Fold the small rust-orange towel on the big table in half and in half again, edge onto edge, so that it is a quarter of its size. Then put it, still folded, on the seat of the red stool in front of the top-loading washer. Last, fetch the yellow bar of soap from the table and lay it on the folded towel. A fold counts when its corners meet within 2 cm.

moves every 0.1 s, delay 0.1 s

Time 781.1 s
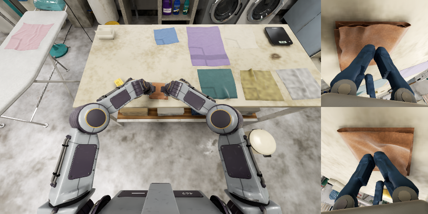C569 R508658340478588542494542410000e547583270 L488658342527588539506458590000e449581271 E500569

R500500501500500500500
hold
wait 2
R500501500 L500501500
R500503500 L500503500
R500505500 L501505500
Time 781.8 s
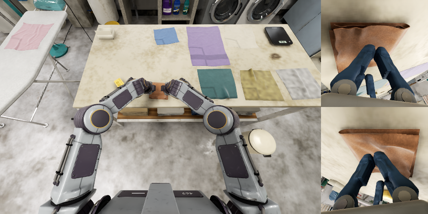C569 R508658340478588542494542410000e547583270 L488658342527588540506457590000e450581271 E500569

R500506500 L501506500
R500507500 L500506500
R501507500 L500506500
R500507500 L500507500499500500500
R500506500 L500507500
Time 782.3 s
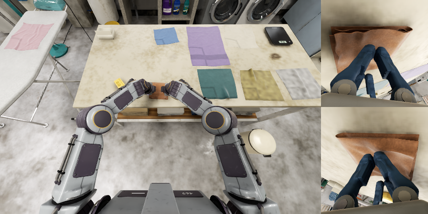C569 R508661340478588542494542409000e547585270 L488660342527588539506458590000e450583271 E500569

R500506500 L500507500
R500506500 L500506500
R500506500 L500506500
R500506500 L500506500
R500506500 L500506500
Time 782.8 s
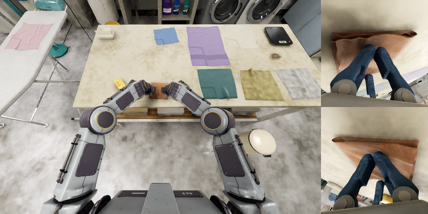C569 R508663340478588542494542409000e546587270 L488663342527588539506458591000e451586271 E500569

R500506500 L500506500
R501506500 L500506500
R501506500 L500506500
R500500500 L500500500
hold
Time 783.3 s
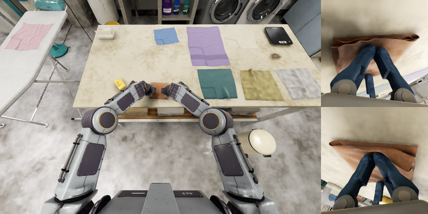C569 R508665341478588543494542410000e546588270 L488665342527588539506458591000e451587271 E500569

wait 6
R500501500 L500501499
R500502500 L500502499
R500503499
R500503497 L500502497500499499500
R501503495 L500502494
R501502491500499499500 L501502491
